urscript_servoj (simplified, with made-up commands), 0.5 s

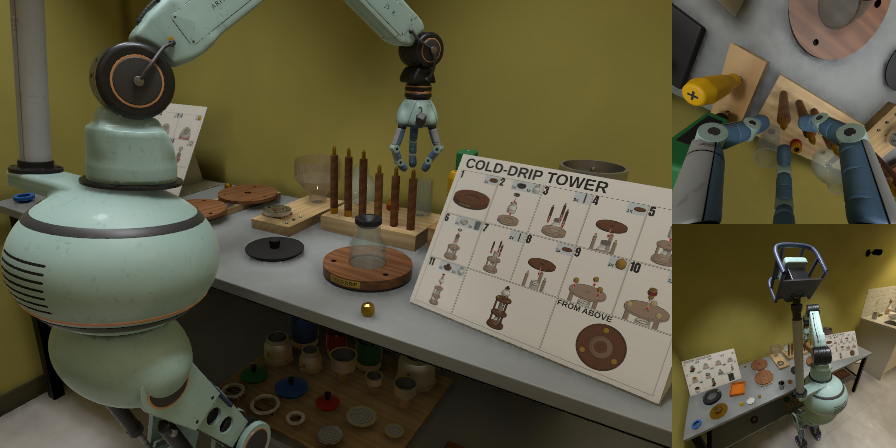R joints 28 40 81 5 53 -120, 507 -271 200, 0 0 -100, 0 100 0, 38, tips 0 -27 146, 23 13 146, -23 13 146. Torso joints 280. Base. Camera -582 -761 473, 79 51 -34, 54 -84 0
servoj([0.4815, 0.7054, 1.4059, 0.0811, 0.9163, -2.0979])
rq_move(187)
set_thumb([0.000, -0.027, 0.146])
set_index([0.023, 0.013, 0.146])
set_middle([-0.023, 0.013, 0.146])
set_torso([0.280])
set_base([0.000, 0.000, 0.0000])

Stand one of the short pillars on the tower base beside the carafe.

servoj([0.4798, 0.7524, 1.4126, 0.0846, 0.8618, -2.1019])
rq_move(193)
set_thumb([0.000, -0.025, 0.146])
set_index([0.021, 0.012, 0.146])
set_middle([-0.020, 0.012, 0.146])
